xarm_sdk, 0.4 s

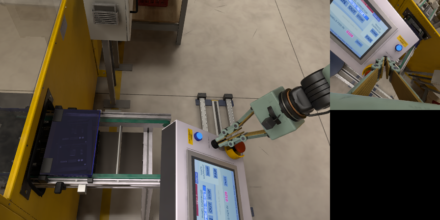R 500 323 375, 3 51 -86, 82 48 31, 5. Camera 88 595 1171, 55 -8 -83, -3 -100 8
arm.set_servo_cartesian([500.2, 322.6, 374.8, 159.9, -23.8, 128.9])
arm.set_gripper_position(25)

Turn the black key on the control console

arm.set_servo_cartesian([500.2, 322.6, 374.7, 156.4, -20.5, 138.1])
arm.set_gripper_position(118)
